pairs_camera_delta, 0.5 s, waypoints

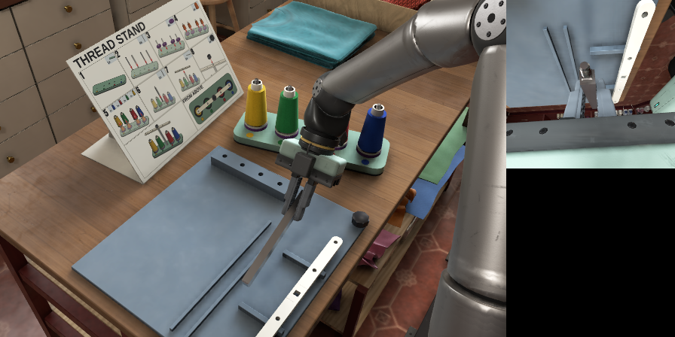R 73 77 875, -30 92 26, 83 38 -40, 14. Base. Camera 762, 1 -73 -68

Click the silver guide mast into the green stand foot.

position x=+32 y=-141 z=+56 rotation rx=+28.4 ry=+7.5 rz=-16.0 grip=-14 | base forward=+0 left=+0 turn_left=+0.0
